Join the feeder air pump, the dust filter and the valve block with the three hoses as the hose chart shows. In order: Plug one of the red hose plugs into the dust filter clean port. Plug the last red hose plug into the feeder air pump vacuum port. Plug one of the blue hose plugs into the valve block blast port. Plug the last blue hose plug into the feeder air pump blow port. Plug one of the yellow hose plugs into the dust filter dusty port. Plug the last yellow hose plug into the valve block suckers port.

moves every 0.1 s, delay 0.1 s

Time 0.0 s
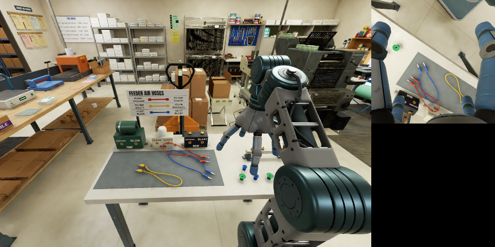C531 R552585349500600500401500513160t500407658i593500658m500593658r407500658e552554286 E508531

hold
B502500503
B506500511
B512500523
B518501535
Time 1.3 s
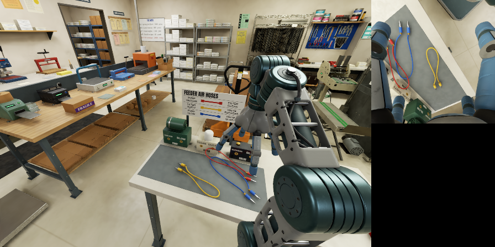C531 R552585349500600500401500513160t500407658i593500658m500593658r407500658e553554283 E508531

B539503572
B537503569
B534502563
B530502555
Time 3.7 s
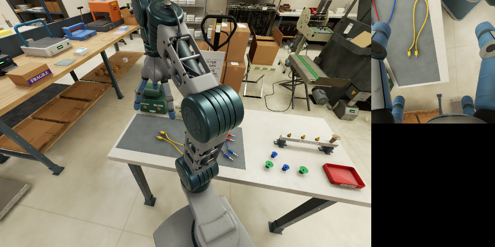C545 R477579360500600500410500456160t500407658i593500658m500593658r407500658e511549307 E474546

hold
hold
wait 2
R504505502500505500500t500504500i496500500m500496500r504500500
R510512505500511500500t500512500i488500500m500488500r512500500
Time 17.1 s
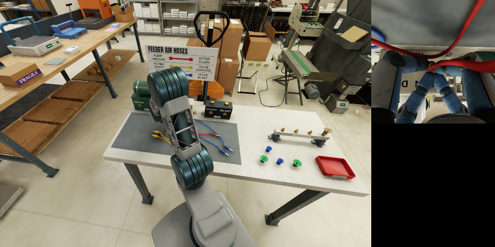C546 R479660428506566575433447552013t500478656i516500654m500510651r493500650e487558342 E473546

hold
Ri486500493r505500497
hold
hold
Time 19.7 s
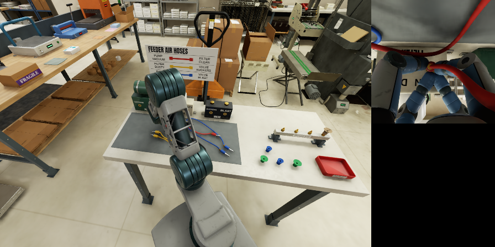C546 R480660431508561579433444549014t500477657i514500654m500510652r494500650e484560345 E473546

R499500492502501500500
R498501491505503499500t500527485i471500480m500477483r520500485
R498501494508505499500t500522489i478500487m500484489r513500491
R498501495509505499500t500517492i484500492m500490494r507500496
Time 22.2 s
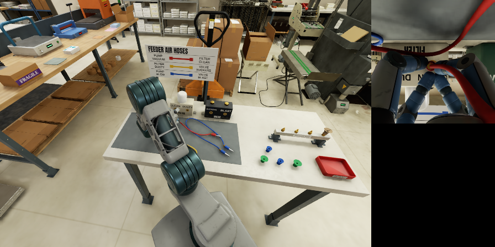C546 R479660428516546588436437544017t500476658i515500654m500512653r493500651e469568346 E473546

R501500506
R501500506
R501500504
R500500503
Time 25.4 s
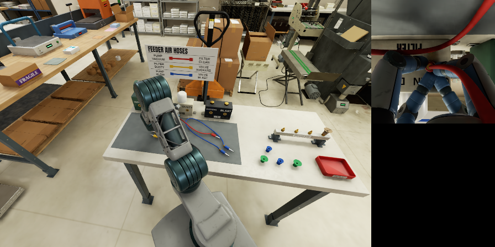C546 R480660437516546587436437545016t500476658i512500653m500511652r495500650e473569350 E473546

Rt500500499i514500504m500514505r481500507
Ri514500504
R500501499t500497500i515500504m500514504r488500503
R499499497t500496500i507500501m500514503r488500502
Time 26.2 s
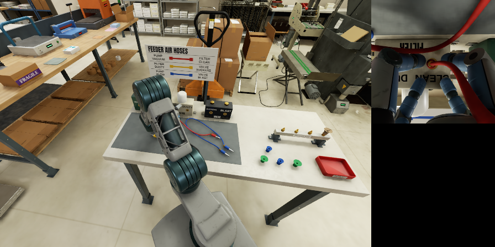C546 R480658433516548586437438546044t500470657i530500658m500533658r468500658e474566347 E473546

R509462471483512504500m500495499
R516467474486519505500m500495499r503500500
R523478481490525504500
R526487486493528503500
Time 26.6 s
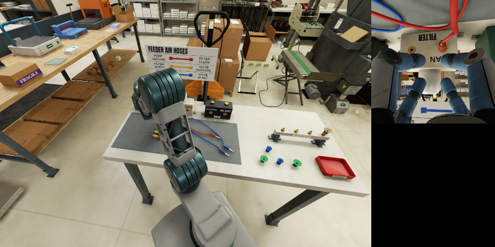C546 R484645423525564572449445567042t500470657i530500658m500531658r470500658e484553331 E473546

R528490487494529503500
R528493487495529503500
R528497487496529504500
R528499487496529504500
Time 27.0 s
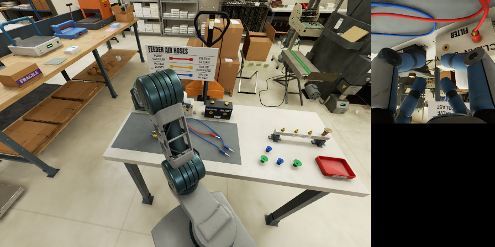C546 R496640416547572551484451585041t500470657i530500658m500530658r470500658e483554331 E473546

R529500487496529505500
R530500488497528505500
R530500488498528505500
R529500487498528505500
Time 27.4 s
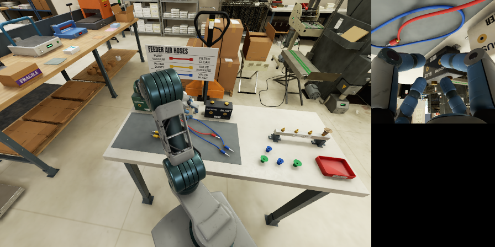C546 R509640409557578524524456586041t500470657i530500658m500530658r471500658e484557337 E473546

R529500487499528506500
R530502487500528506500
R531506487500528506500
R530514487500528505500
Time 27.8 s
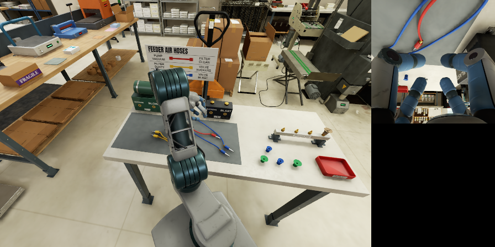C546 R521641403555584499561461568041t500470657i530500658m500530658r471500658e489559345 E473546

R529521487501527505500
R526523489502525505500
R523520490502521505500
R517515492501515503500
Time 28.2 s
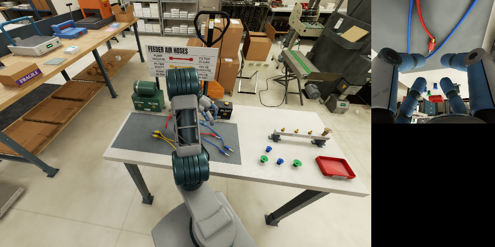C546 R533649397544588480586465538041t500470657i530500658m500530658r471500658e497562352 E473546

R511509495501510502500
R505504498
hold
hold
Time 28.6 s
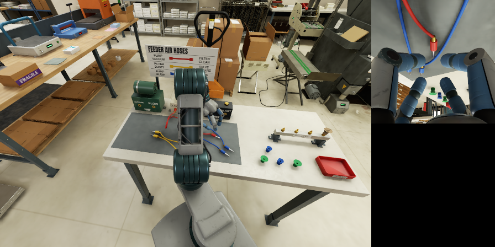C546 R538653395537589474592468522041t500470657i530500658m500530658r471500658e502563354 E473546

hold
hold
R499503500499500498500
R499507500497500495500
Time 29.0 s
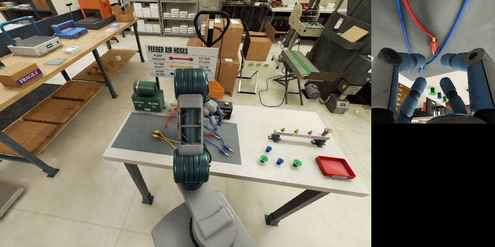C546 R538653395537589475592468523041t500470657i530500658m500530658r471500658e502563353 E473546

R499512502495499492500
R500516502493499490500
R500518501492499488500
R499518501492499488500
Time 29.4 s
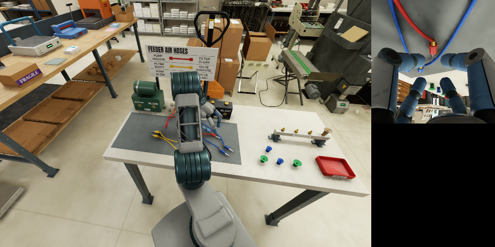C546 R538659395548582468587459526041t500470657i530500658m500530658r471500658e499569361 E473546

R498519500493499490500
R499520499495499492500
R500517500497499495500
R500511501
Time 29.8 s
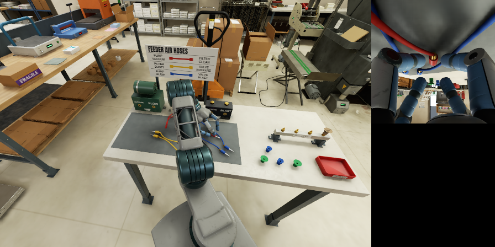C546 R538667395559571462581450532041t500470657i530500658m500530658r471500658e494582370 E473546

R501507500499500499500
R501505499
R504505498
R506504497
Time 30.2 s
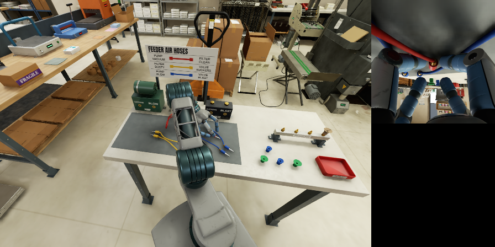C546 R538668395560570461580449532038t500473656i527500656m500530658r471500658e493586372 E473546

R508504496t500497502i503500502
R509504495t500501502i499500502m500495500r506500500
R507504496t500501502i499500502
R505505497t500507502i493500502m500489500r511500500
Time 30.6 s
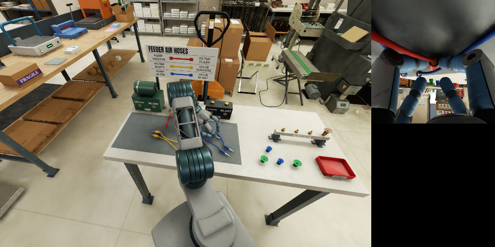C546 R540669394560570461580449532034t500475656i525500656m500528658r473500658e494584371 E473546

Rt500509501i491500501m500488500r511500500
Rt500507496i488500494m500486493r515500492
Rt500521488i468500481m500469481r532500480
Rt500530481i457500469m500462471r539500470
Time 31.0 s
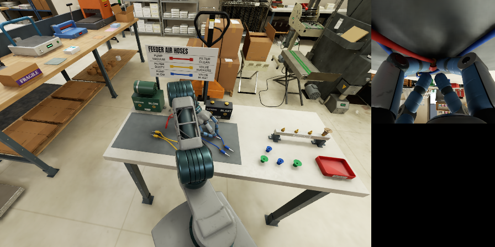C546 R540669394560570461580449532015t500480657i520500657m500514655r487500655e494584371 E473546

Ri458500470m500469477r531500477
hold
Rm500470477
hold
R502500499500500501500
R501491500502500503500
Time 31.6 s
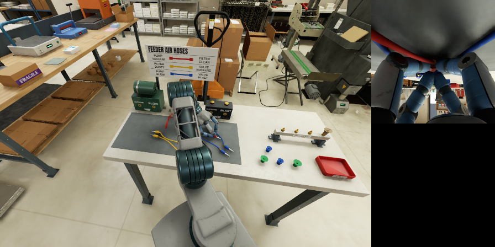C546 R540669394560570461580449532009t500481656i519500657m500509653r493500652e494584371 E473546

R498479501505499507500
R491461502508496513500t500524487i464500477m500476483r523500483
R484449503509491516500t500519491i472500484m500483490r516500490
R472449506507484514500t500521489i469500481m500480487r519500487
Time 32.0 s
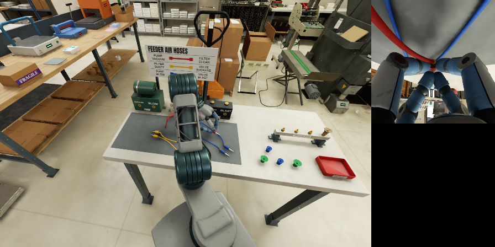C546 R538658395551581470585458532009t500481657i519500657m500510653r493500652e496572363 E473546

R461457509504478509500t500524486i465500476m500476483r523500483
R451469511501475505500t500527484i461500473m500472479r527500480
R447479512500474503500t500529482i458500469m500469476r530500476
R445489513500473502500
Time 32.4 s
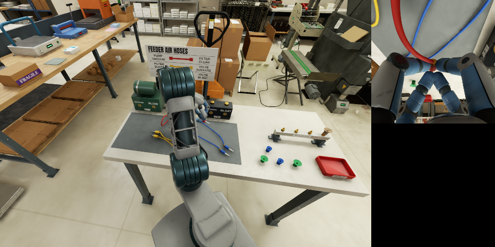C546 R520641399547588491575466557009t500481657i519500657m500510653r493500653e493559346 E473546

R443496513500474500500
R442499514500474500500i459500469m500470476r529500477
R442500515500474500500t500526484i462500473m500473479r526500480
R443500515500474500500i461500472m500472478r527500479
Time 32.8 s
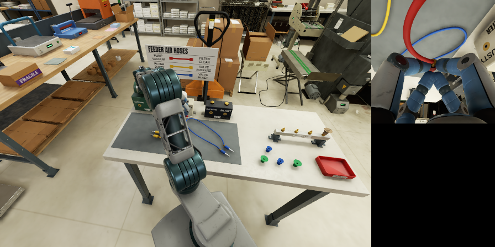C546 R495639405546588510547467582009t500482657i519500657m500509653r493500653e482558340 E473546

R442500515500474501500i462500473m500473479r526500480
R442500515500474501500t500520489i469500481m500480487r519500487
R443500514501474500500t500519490i471500483m500482488r517500489
R443500514501474500500t500521488i467500479m500478485r521500485
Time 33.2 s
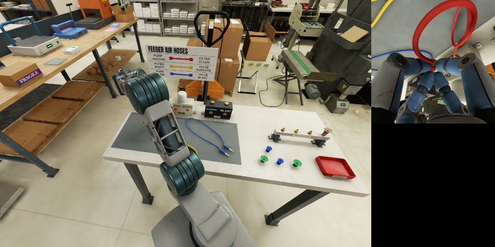C546 R470639412539588526512467594009t500482657i519500658m500510653r493500653e473561338 E473546

R442499514501474501500t500520489i468500479m500479486r520500486
R443500515501474500500t500521488i467500478m500478485
R444501515503474499500t500523487i463500475m500475482r524500482
R444503514507474497500t500525485i460500471m500472479r527500479
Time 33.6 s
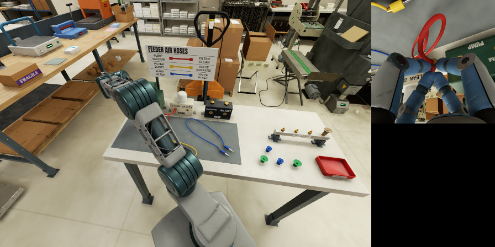C546 R444639418527588540475466591009t500482657i519500658m500510654r492500653e464565338 E473546

R447504512512476495500t500526484i458500469m500470477r528500477
R454505510514479496500i459500469m500471477
R463506508513483497500t500525485
R476504506510488498500
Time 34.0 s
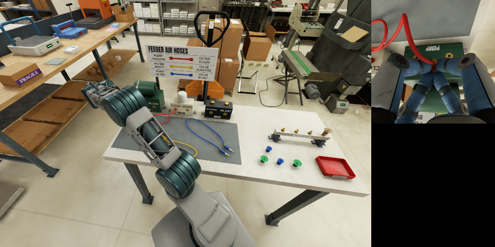C546 R423641424515578560445456571007t500483656i519500658m500510653r493500653e456570336 E473546

R484503504507492500500
R492502503504495500500t500526484
Rt500521488i464500476m500476483r522500484
R501500500500500501500t500516492i472500483m500484489r515500490
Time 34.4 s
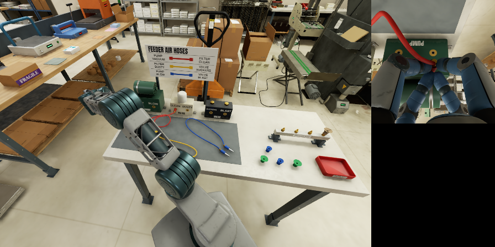C546 R416642426510572568437451560007t500484656i520500658m500510653r493500653e453571334 E473546

Rt500511495i478500489m500490494r509500495
Ri478500488
Rt500513494i475500486m500487492r511500493
Rt500511495i477500488m500489494r509500494
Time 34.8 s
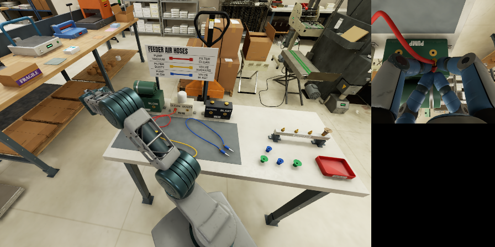C546 R417642425509573568437451561008t500484656i521500659m500511654r492500653e454570334 E473546

hold
Ri478500488m500490494r509500495
Ri476500487m500488493r511500494
Rt500510495i478500488m500490494r509500495
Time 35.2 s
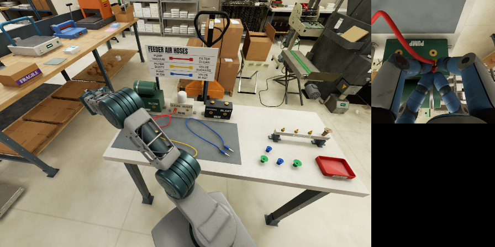C546 R417642425509573568437451561008t500484656i521500659m500511654r492500653e454570334 E473546

Rt500511495i476500488m500489494r510500494
Rt500510496i479500489m500490495r508500495
Rt500511495i477500488m500489494r510500494
hold
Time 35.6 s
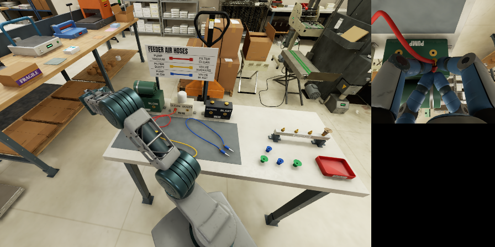C546 R417642425509573568437451561008t500484656i521500659m500511654r492500654e454570334 E473546

Rt500510495i479500489m500491495r508500495
Rt500509496r507500496
Ri480500490
Rm500492495
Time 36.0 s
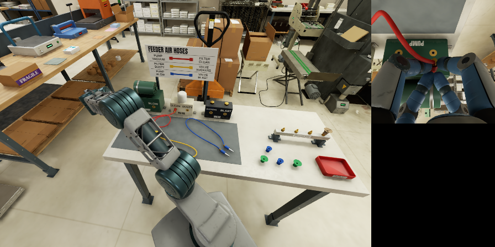C546 R417642425509573568437451561008t500484656i521500659m500511654r492500654e454570334 E473546

Rt500511495i477500488m500489494r510500494
Rt500513493i474500485m500486491r513500492
Rt500515492i471500483m500483489r515500490
Rt500513493i474500485m500486491r513500492
Rt500510495i477500488m500490494r509500495
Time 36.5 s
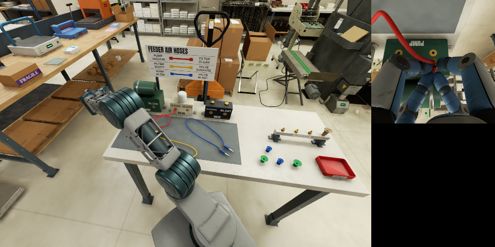C546 R417642425509573568437451561007t500485656i521500659m500511654r492500653e454571334 E473546

Rt500509496i479500489m500491495r508500496
Rt500508496i480500490m500492496r506500496
Rr507500496
Rt500508496
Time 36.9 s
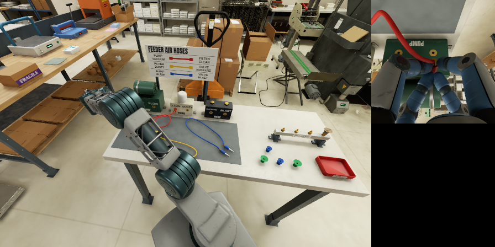C546 R417642425509573568437451561008t500485656i522500659m500511654r492500654e454570334 E473546

Ri479500489m500491495
hold
hold
Ri480500490
Ri479500490
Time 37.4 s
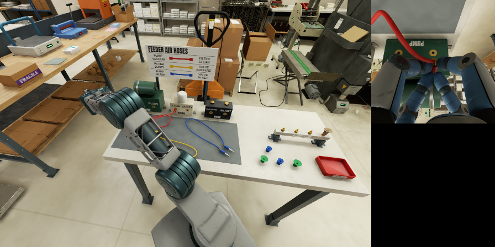C546 R417642425509573568437451561008t500485656i522500659m500511654r492500654e454571334 E473546

hold
Rt500509495i477500488m500489494r509500495
Rt500511494i474500486m500486492r512500493
Rt500512494i472500485m500485491r513500492
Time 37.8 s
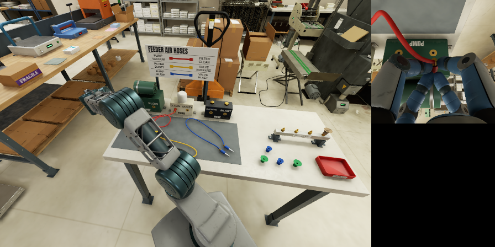C546 R417642425509573568437451561007t500485656i522500659m500511654r492500654e454571334 E473546

Rt500508497i479500489m500491495r507500496
Rt500507497
R500501501
R500507502498500500500i489500494
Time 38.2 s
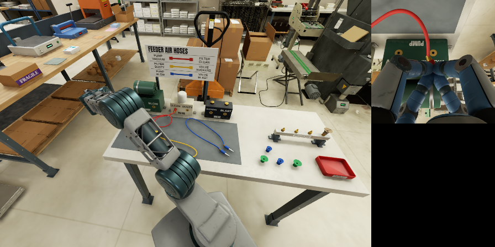C546 R417642425509573568437451561005t500488655i510500654m500511654r492500654e454571334 E473546

R501515505497500500500t500507497i489500495m500489494r510500495
R500499500500500500500t500498501i503500502m500502501r497500502
Rt500503499i495500498m500494497r504500498
Rt500508496i488500493m500487493r512500494
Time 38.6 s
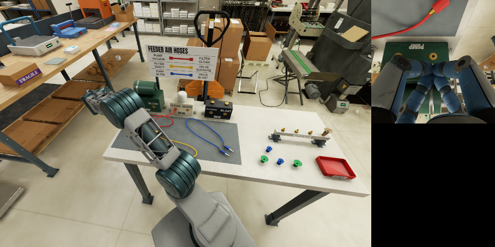C546 R416643426509573567437452561007t500487656i511500655m500513655r491500654e453572335 E473546

Rt500510495i485500491m500484491r514500492
Rt500509495
hold
R500499500499496500500t500504497i493500495m500491494r507500495
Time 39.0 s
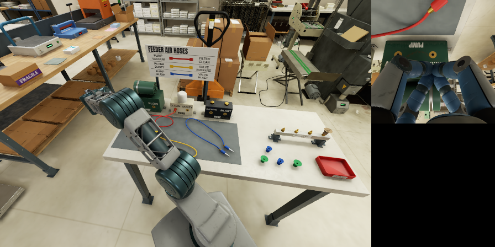C546 R416643426509573567437452561004t500488655i509500654m500511655r492500654e453571335 E473546

R500500500498491500500t500493500i506500500m500504499r493500500
R502500500495484500500t500484502i518500503m500516502r481500503
R501500500492478500500t500484503i519500504m500517503r480500504
R501499501491474500500i515500503r484500503
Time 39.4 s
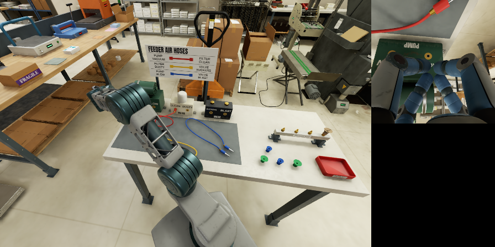C546 R416643426498577564427455552022t500478656i518500655m500519655r482500655e459567335 E473546

R501499500491473499500
R501499500492473498500
R500499501492473497500
R500500501491473496500
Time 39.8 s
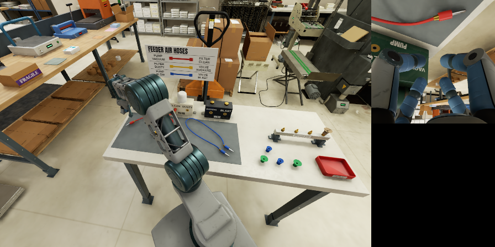C546 R416643425478584550411462525039t500471658i529500657m500529657r471500657e472563340 E473546

R500500501492473496500
R500500501493472496500
R500500502493472495500
R499500502494473494500
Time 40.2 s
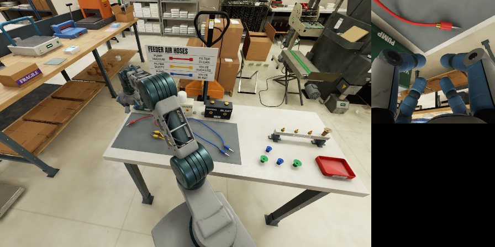C546 R415643425468590529405470491039t500471658i529500657m500529657r471500657e478566349 E473546

R499500501495473493500
R499500501496475494500
R500501501497479495500
R501502501498486496500
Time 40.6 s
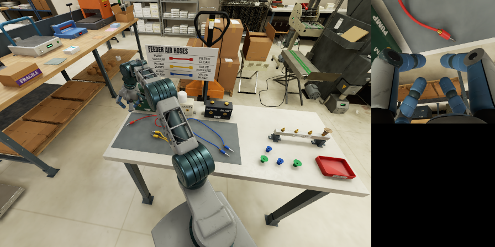C546 R415643425470595512412477458039t500471658i529500657m500529657r471500657e477577360 E473546

R501502500499493498500e495530515
R501501499
hold
R501500499500500500500
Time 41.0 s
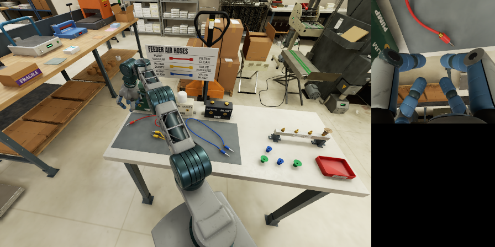C546 R415644425472596508416479450039t500471658i529500657m500529657r471500657e476588366 E473546

hold
R500501500
R499502499500498501500e500492496
R499504498501495502500
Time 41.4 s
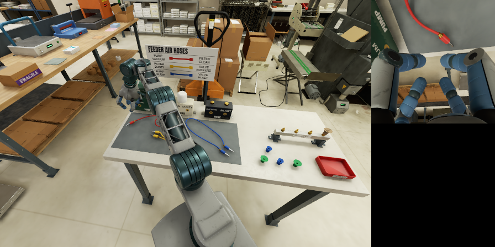C546 R415644425472596508416479450039t500471658i529500657m500529657r471500657e475588366 E473546

R499509496503491503500
R499513495505487505500
R499514494505486506500
R499514495504486507500
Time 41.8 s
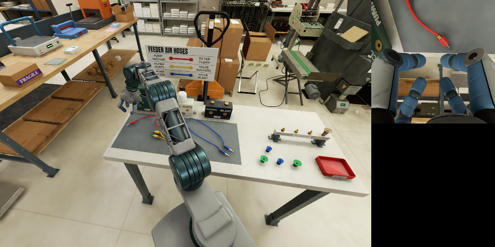C546 R414648423465593507426477436039t500471658i529500657m500529657r471500657e477580362 E473546

R498514495503485507500
R499515495503484507500
R499516495503485507500
R498515495502485507500
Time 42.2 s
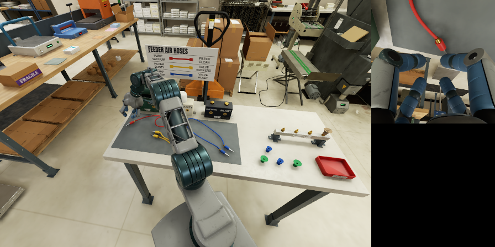C546 R413655421454589502445474420039t500471658i529500657m500529657r471500657e481579363 E473546

R498515495501485508500
R498516495501485508500
R500518497500487507500
R500520497500490506500
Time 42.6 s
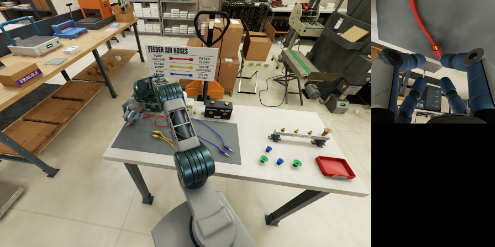C546 R412661418446584493468471410039t500471658i529500657m500529657r471500657e484586369 E473546

R500519499499495504500
R500513500499498503500t500504500i497500500m500497500r503500500
R501508500t500506500i495500500m500495500r504500500
R501505500r504500500
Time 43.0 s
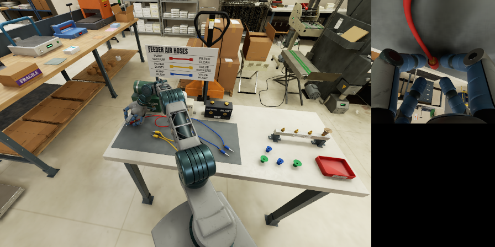C546 R412668418442580488476469408036t500473658i527500657m500528657r472500657e485595373 E473546

Rt500502499i500500501m500499500r501500500
Rt500506497i494500498m500492497r508500497
Rt500512494i485500493m500483492r517500492
Rt500520489i472500483m500470483r530500483
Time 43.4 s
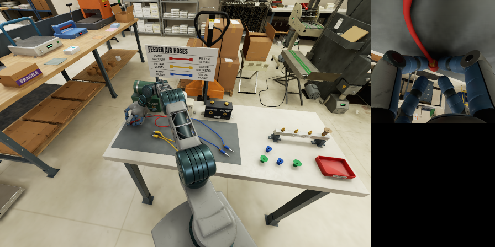C546 R412669418442580488476469408026t500478657i522500656m500522656r477500656e485595373 E473546

Rt500520489i469500481m500472482r528500483
Rt500513494i478500488m500490494r510500494
Rt500508497i485500492m500498499r503500499
hold
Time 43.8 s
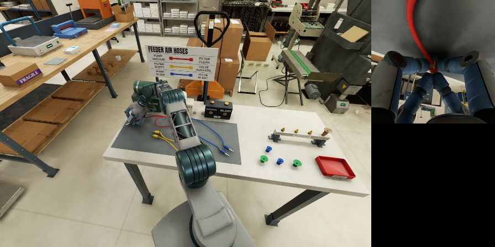C546 R412669418442580488476469408010t500480655i520500655m500509650r490500650e485595373 E473546

Rt500509496
R500500500
hold
R500499500500502500500
R500496500500507500500
